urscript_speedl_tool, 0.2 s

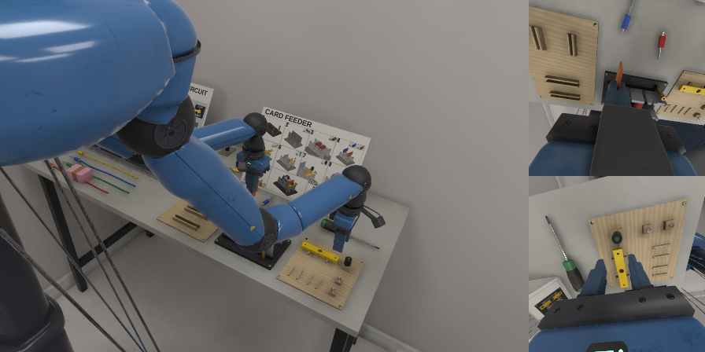R 265 764 785, 0 100 0, -51 0 -86, 40. L -2 719 972, -1 100 0, 86 0 -51, 3. Base. Camera 855, 3 57 82, 100 -5 0

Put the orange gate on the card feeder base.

speedl(in_tool([0.000, 0.000, 0.000, 0.00, 0.00, 0.00]), a=5) # right
rq_move(145) # right
speedl(in_tool([-0.005, 0.185, -0.001, 0.00, 0.00, 0.00]), a=5) # left
rq_move(255) # left
set_base([0.000, 0.000, 0.00])
